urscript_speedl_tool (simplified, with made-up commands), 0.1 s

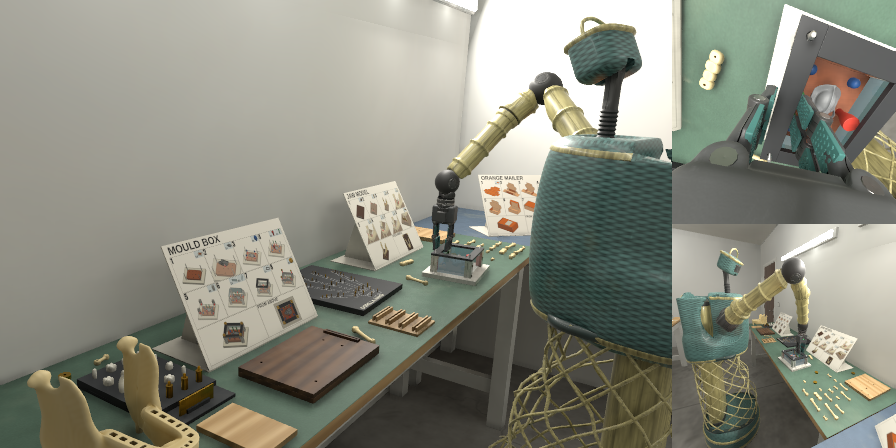R 408 531 2041, 0 100 0, 90 0 -44, 29. Base. Camera 1487, 1 22 97, 100 -4 0

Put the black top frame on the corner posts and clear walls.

speedl(in_tool([0.000, 0.000, 0.000, 0.00, 0.00, 0.00]), a=5)
rq_move(190)
set_base([0.000, 0.000, 0.00])
